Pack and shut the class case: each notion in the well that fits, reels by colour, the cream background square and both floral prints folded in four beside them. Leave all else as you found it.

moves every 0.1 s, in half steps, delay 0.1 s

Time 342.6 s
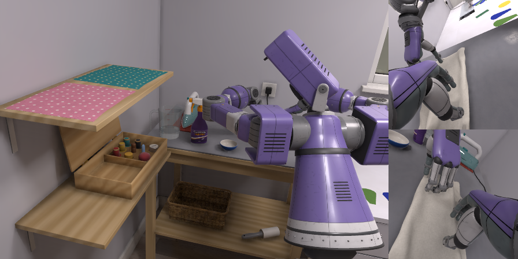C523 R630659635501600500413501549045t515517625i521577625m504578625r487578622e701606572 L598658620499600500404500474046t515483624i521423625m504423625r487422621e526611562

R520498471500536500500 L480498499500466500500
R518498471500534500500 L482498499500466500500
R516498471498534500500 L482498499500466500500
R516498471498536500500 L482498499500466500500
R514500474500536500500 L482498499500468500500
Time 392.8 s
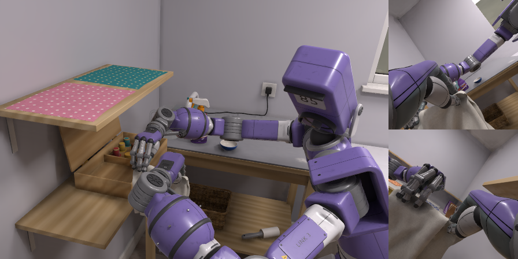C523 R468624456484574435482433428000t515541624i521551626m507550625r488547622e543622534 L495624448516574565482567428000t515462625i522449626m509449626r487452622e537627357

L496502501 B559497495
B563497494
B564497494
B563497494
B557498495
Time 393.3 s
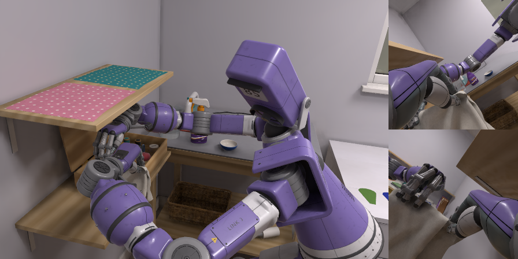C523 R436624468482574435480433428000t515541624i521551626m507550625r488547622e515622543 L463624459518574565481567428000t515462625i522449626m509449626r487452622e505627367

B550498495
B539498496
B529499497
B515500498
hold
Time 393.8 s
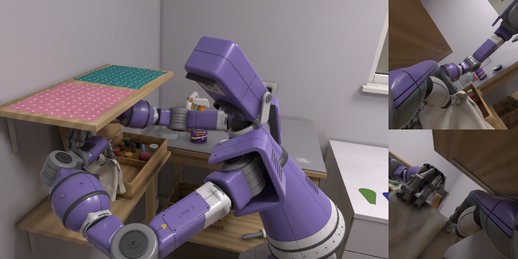C523 R414625476482574436479433429000t515541624i521551626m507550625r488547622e492622551 L441625467519574564480567428000t515462625i522449626m509449626r487452622e479627375

R506496497500500502500
hold
hold
hold
hold
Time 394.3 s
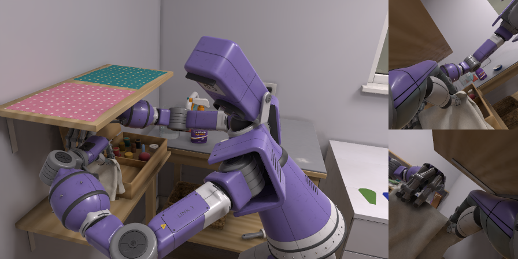C523 R414624476481574436479433429000t515541624i521551626m507550625r488547622e492622551 L442624467519574564480567429000t515462625i522449626m509449626r487452622e478627375

R502498500
hold
hold
hold
hold
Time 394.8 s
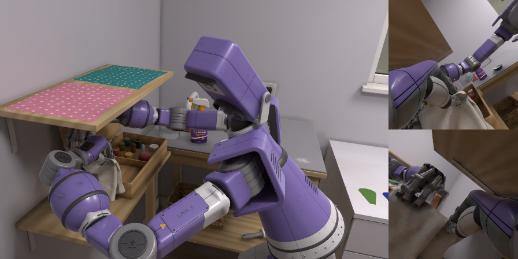C523 R414624476481574436479433429000t515541624i521551626m507550625r488547622e491622551 L442624467519574564479567429000t515462625i522449626m509449626r487452622e478627375

hold
hold
hold
hold
hold
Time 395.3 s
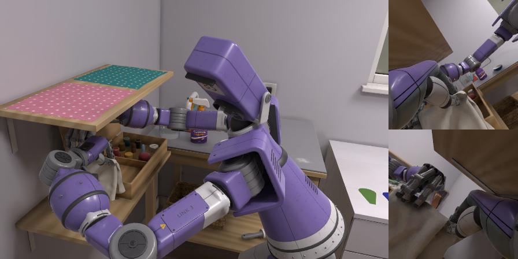C523 R414624476481574436479433429000t515541624i521551626m507550625r488547622e491622551 L442624467519574564479567429000t515462625i522449626m509449626r487452622e478627375

hold
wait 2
R501500508 L501500508
R502502516500498500500 L503500518500498500500
R504502526500496500500 L506504527498496500500
R505504536502494500500 L507506535498496500500
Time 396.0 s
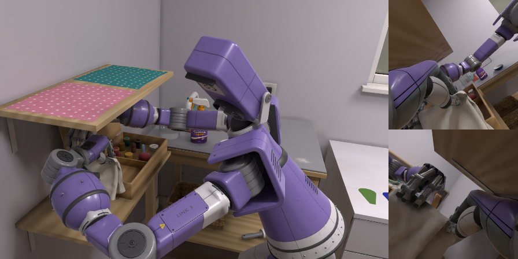C523 R415625478482574436480433428000t515541624i521551626m507550625r488547622e492622552 L442624469518574564480567428000t515462625i522449626m509449626r487452622e478627375

R506506544 L508508543496496501500
R507510547504496497500 L509508549494496503500
R509512549504496497500 L510510553492496503500
R511512549504496499500 L510510551492496503500e483492521
R511516547506498499500 L510514551492498501500e481490523
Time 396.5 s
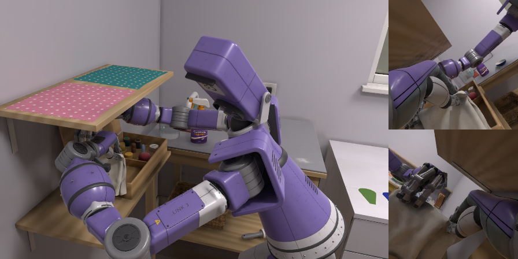C523 R417627490485576437482435426000t515541624i521551626m507550625r488547622e494622555 L445627481515578561482563424000t515462625i522449626m509449626r487452622e475628380

R510520543506500499500 L511516549490498501500
R510526541508500497500e515498522 L511520547486500504500
R510528541508500497500e515498520 L510524543484500504500
R510528539508500499500e513500518 L510528543484500504500
R508532539508500499500 L513530545482500505500m496513493
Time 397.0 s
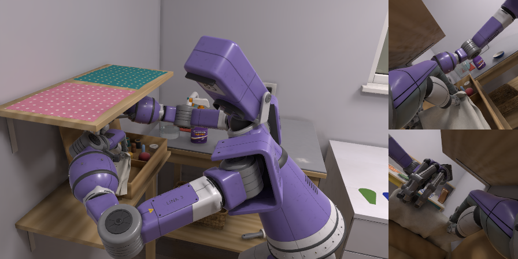C523 R420633501486580441482440422000t515541624i521551626m507550625r488547622e498622561 L447633493512585551480553417000t515462625i522449626m509449626r487452622e470625387

R508530539508498497500 L513532545482500505500
R508530539510500497500 L510532543482498505500
R508532537510500499500 L508534541481498505500
R509534535512500498500 L508534541481500505500
R507536535512500496500 L510534539481500505500
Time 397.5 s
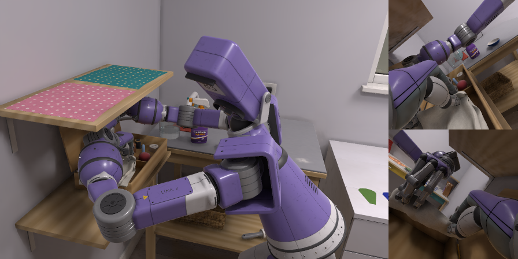C523 R422642512488585448481447418000t515541624i521551626m507550625r488547622e501624565 L450642504509593536479537410000t515462625i522449626m509449626r487452622e464622397

R507536533512500496500 L510534537481500505500
R507536533514500496500 L508534537481500505500
R507534533516500498500 L510536539481500505500e487480550
R507534533516500498500 L510534539481500505500
R507532533516500496500 L510532539481500507500
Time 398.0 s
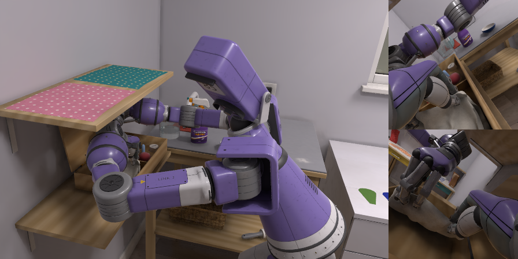C523 R424651521490591459479458412000t515541624i521551626m507551625r488547622e503624567 L452652514505598519477519405000t515462625i522449626m509449626r487452622e461618410

R506530527514500496500 L509528533482500505500
R505522521512500498500 L506522525486500504500
R504516514510500499500 L505516518490500503500
R501510510508500499500 L504512512
L501506504498498500500
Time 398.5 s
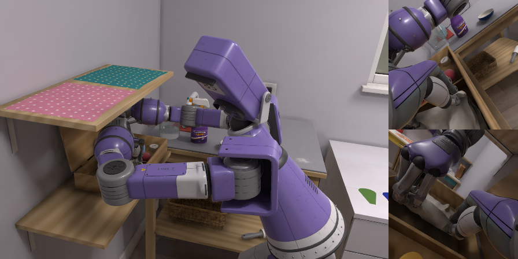C523 R426658528492595469478468408000t515542624i521551626m507551625r488547622e504624568 L454658521501600506477506403000t515462625i522449626m509448626r487452622e459616422

R500502500
L502498500500500500500
hold
L500500500
hold
R500502502498500500500 L500502502494500501500
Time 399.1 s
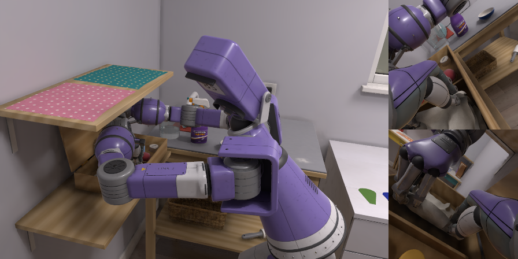C523 R426658528492595470478469407000t515542624i521551626m507551625r488547622e504624568 L454658521501600505477506403000t515462625i522449626m509448626r487452622e459616423

R501504506494500501500 L501504506486500504500
R501506508490500501500 L501504510482500505500
R501506508490500501500 L500506512481500505500
R499504506494500501500 L501506510482500505500
hold
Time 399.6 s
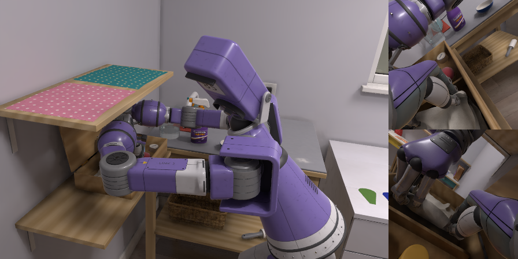C523 R426659529492593465478464409000t515541624i521551626m507551625r488547622e504626568 L454659522499600494477494403000t515462625i522449626m509448627r487452622e459613430

R500500500
hold
hold
hold
R500500500498500500500t505535481i497477489 Lt505460480i497521490m496513493
Rt503525488i498485493m498494496r500504500 Lt503471487i498514494m496508495r500497500
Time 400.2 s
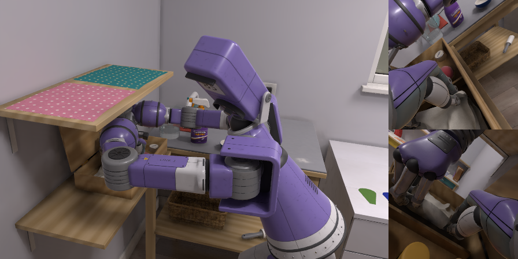C523 R426660529492593464479463410000t515541624i521551626m507551625r488547622e504626568 L454660523497599490477490403000t515462625i522449626m509448627r487452622e459611432

Rt501505497i499499498m498503499r500508500 Lt501491496i499501498m496499498r500491500
Rt500493500i500508499m498509500r500512500 Lt500504499i499490501m498492499
Rt501491501i502509500m498509501r500510500 Lt501506499i499491499m499492498r500492500
Rt501490501i501508499m499508501 Lt501508500i499492499m499493499r500494500
Rt500495500i500503500m499503500 Lt500504500i499497499m499496500
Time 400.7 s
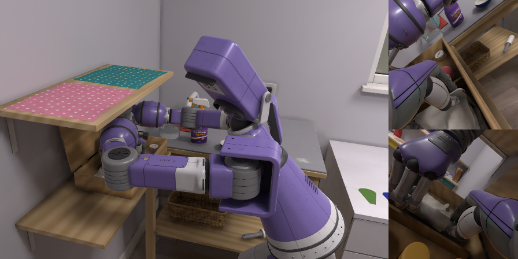C523 R426660529491593463479462410006t515537624i521557625m505558625r488558621e504626568 L454660523497599490477490403006t515463624i521441626m505443625r487444622e459611432

Rt500499500 Li499500500
Rm500499500 Lm500497502
Lm500496502
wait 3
Lm500496502
R502498502502500500500e501492506 L501498504m500495502
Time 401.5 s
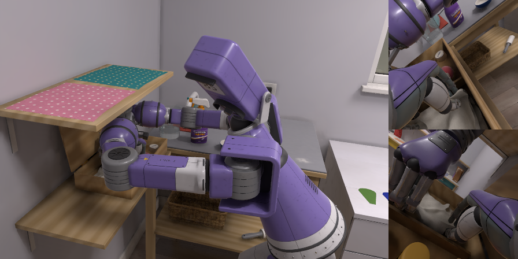C523 R426660529491593463479462410013t515533624i521561625m504561625r488560621e504626568 L454659522497599490477490403012t515467624i521440625m504441625r487439622e459611432

R503494504504500499500e501486508 L501492506502500498500
R503488510506500499500 L504486512506502497500
R504484512506500499500 L503482518508502497500m499500500
R506480515 L503478520512500498500m500503499
R505478519 L505472519518500495500
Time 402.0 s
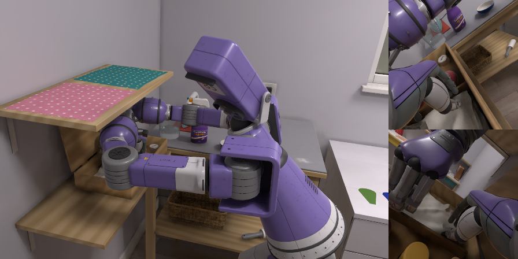C523 R427657531492594467478466408013t515533624i521561625m504560625r488560621e505623569 L455656526499600494476494403014t515467624i521440625m504437626r487439622e459611433

R505474521 L506468513521500495500e497502482
R504472516496500501500 L507468505523500495500
R508470511492500501500 L508466497527498494500
R509470507488500502500 L506468487527496494500
R513472504488500504500 L502472475525494494500
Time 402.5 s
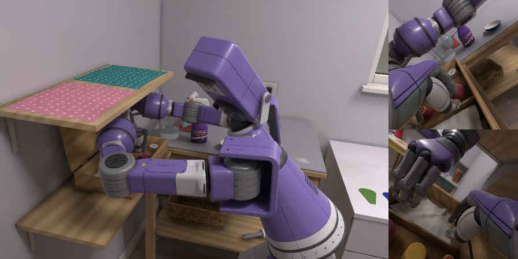C523 R428650535491593463479462410013t515533624i521561625m504560625r488560621e506621572 L457648528504599516478517404012t515467624i521440625m504439626r487439622e459613427

R521476505490504503500 L501478467523494495500
R525476504492506501500 L503480463519492495500
R527478502492508501500 L505480463516492496500
R527478502494508501500 L504482461514492496500
R529482502496508501500 L502486461512494498500
